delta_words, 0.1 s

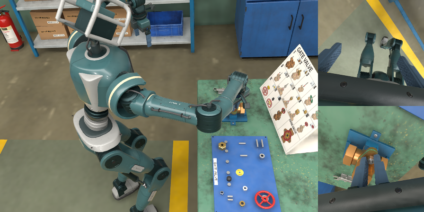R 244 1098 1006, 2 98 19, -85 12 -51, 13. L -165 909 1329, 0 100 0, 53 0 -85, 110. Base. Camera 1196, -7 72 69, 100 9 0

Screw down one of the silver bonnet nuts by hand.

R right 0 tipaway 1 cw 27 tipleft 5 close 4 L right 0 B500500500
